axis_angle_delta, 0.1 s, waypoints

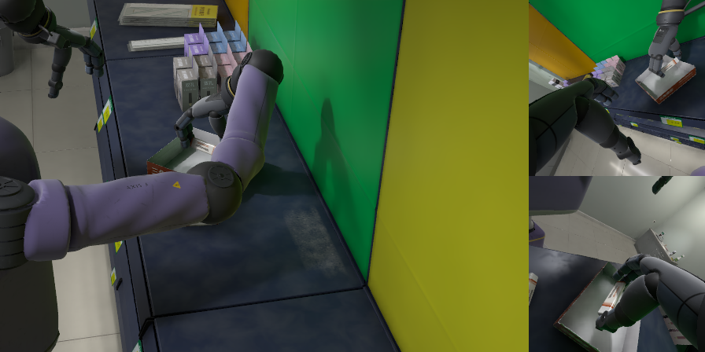R 547 -219 93, 0 3 -100, -9 100 3, 63, tips 17 -2 106, 26 77 107, 7 77 107. L 412 -40 232, 0 0 -100, -100 0 0, 83, tips 17 11 104, 26 -92 107, 7 -92 107. Camera -531 -979 923, 71 42 -56, 52 -85 3

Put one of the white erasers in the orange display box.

right position: 0.9 1.9 -2.1; rotation: -0.10 -0.18 0.98 2.1; gripper: 4.8; thumb: 0.0 1.0 0.1; index: 0.0 -0.7 0.0; middle: 0.0 -0.3 0.0
left position: 0.0 0.0 0.0; rotation: -0.63 -0.77 -0.04 0.1
